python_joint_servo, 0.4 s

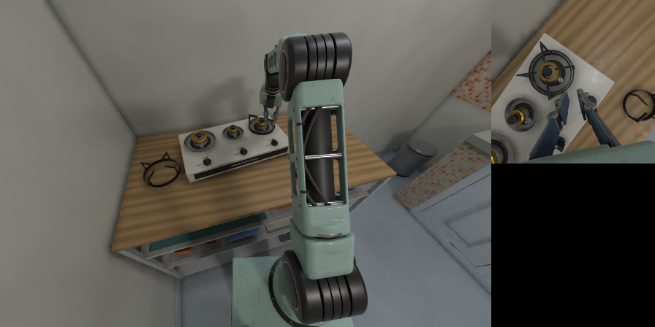R joints -5 39 -7 73 -1 55 20, 684 -13 1044, 23 -9 -97, -33 -94 1, 22. Torso joints 379. Camera -2 133 1513, 66 -2 -75, -3 -100 0
arm.servo_j([-0.094, 0.678, -0.122, 1.277, -0.014, 0.957, 0.351])
arm.gripper.move(0.022)
torso.move(0.379)

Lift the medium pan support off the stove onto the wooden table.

arm.servo_j([-0.162, 0.877, -0.149, 0.942, -0.013, 1.104, 0.512])
